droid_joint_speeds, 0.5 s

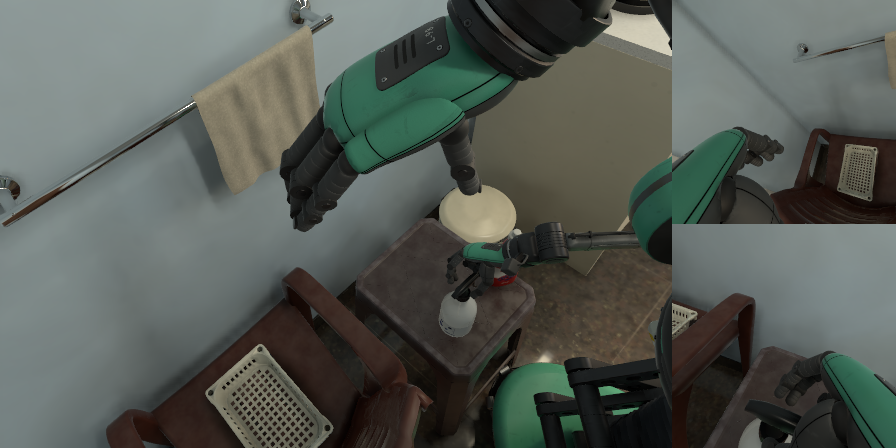R joints -38 13 13 141 3 -52 61, 337 -295 700, 28 30 -91, 70 -71 -2, 40, tips 15 19 124, 24 74 125, 6 74 125, -10 41 65, -21 39 60. L joints 157 -7 -91 32 -78 104 -140, 495 -44 1355, 0 0 -100, -100 0 0, 96, tips 15 12 123, 21 -106 124, 4 -106 125, -13 -107 122, -28 -104 102. Torso joints 181. Camera 495 170 1611, 12 -57 -81, -99 -4 -12

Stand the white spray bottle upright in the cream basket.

[0.01, -0.01, -0.01, 0.00, -0.03, -0.03, 0.00, 0.63, 0.000, 0.006, 0.000, 0.000, -0.007, 0.000, 0.000, -0.006, 0.000, 0.000, 0.000, 0.000, 0.000, 0.000, 0.000, 0.00, 0.00, 0.00, 0.00, 0.00, 0.00, 0.00, 0.00, 0.000, 0.000, 0.000, 0.000, 0.000, 0.000, 0.000, 0.000, 0.000, 0.000, 0.000, 0.000, 0.000, 0.000, 0.000, 0.000]
